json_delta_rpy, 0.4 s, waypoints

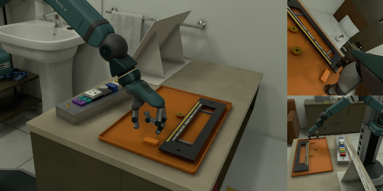R 57 -713 56, -9 0 -100, 11 -99 -1, 30, tips 15 15 124, 15 78 126, 6 43 74. Base. Camera -567 -992 475, 82 39 -43, 46 -89 6

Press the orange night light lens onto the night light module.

{"arm": {"position": {"x": 3.9, "y": -9.4, "z": -3.7}, "rotation": {"roll": -0.4, "pitch": 0.3, "yaw": 0.7}, "thumb": {"thumb_x": -0.1, "thumb_y": 0.5, "thumb_z": 0.2}, "index": {"index_x": -0.1, "index_y": 0.2, "index_z": 0.0}, "middle": {"middle_x": 0.0, "middle_y": 0.0, "middle_z": 0.1}}, "base": {"forward": -0.2, "left": 0.0, "turn_left": 0.0}}
